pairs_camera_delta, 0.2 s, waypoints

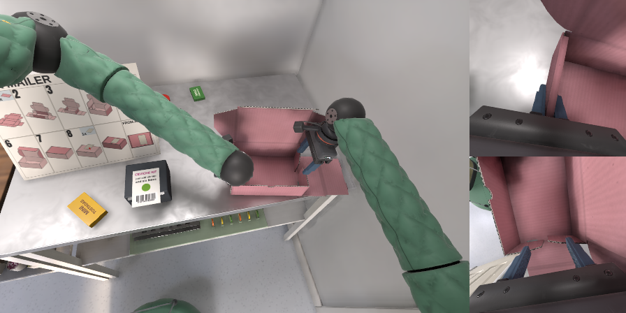R 221 12 727, -23 53 81, -7 -84 53, 70. L -11 47 763, -6 9 99, 100 2 6, 9. Base. Camera 689, 6 -54 -84

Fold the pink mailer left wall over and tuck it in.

R: position x=+2 y=-8 z=-12 rotation rx=-0.4 ry=+0.0 rz=+0.1 grip=+1 | L: position x=+1 y=-4 z=+4 rotation rx=+2.0 ry=-0.2 rz=-0.2 grip=-2 | base forward=+0 left=+0 turn_left=+0.0
